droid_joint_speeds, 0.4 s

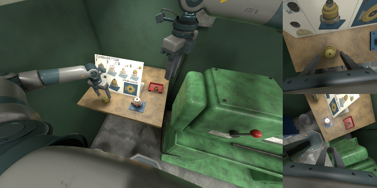R joints 106 16 -83 108 -72 96 -147, 485 10 1262, 0 0 -100, 87 -48 0, 25. L joints 52 70 -72 107 -108 76 -141, 496 462 907, 0 0 -100, 2 -100 0, 86. Torso joints 842. Base. Head 18 52. Camera 127 26 1560, 58 19 -79, 31 -95 0

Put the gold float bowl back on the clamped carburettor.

[0.00, 0.00, 0.00, 0.00, 0.00, 0.00, 0.00, 0.88, -0.11, -0.06, -0.04, -0.11, -0.09, -0.14, -0.02, 0.36, 0.000, 0.000, 0.000, 0.000, 0.00, 0.00]
